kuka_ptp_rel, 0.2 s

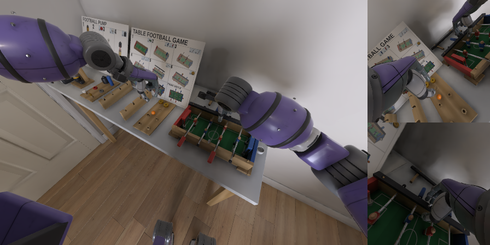R joints 88 25 -66 105 24 -99 78, 557 -55 844, 2 -1 -100, 96 -27 2, 34, tips 15 23 124, 24 71 125, 6 71 125, -10 40 64. L joints 142 68 -120 112 85 -42 15, 527 242 912, 0 0 -100, -86 52 0, 13, tips 15 -27 124, 15 -67 125, 6 -44 74, -10 -40 66. Torso joints 365. Base. Head 14 52. Camera 178 19 1237, 60 15 -78, 25 -97 0

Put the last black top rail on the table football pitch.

R: PTP_REL {A1 0.67, A2 -0.06, A3 0.62, A4 0.66, A5 0.70, A6 -1.18, A7 -0.26}
R: GRIP(34.0)
L: GRIP(13.1)
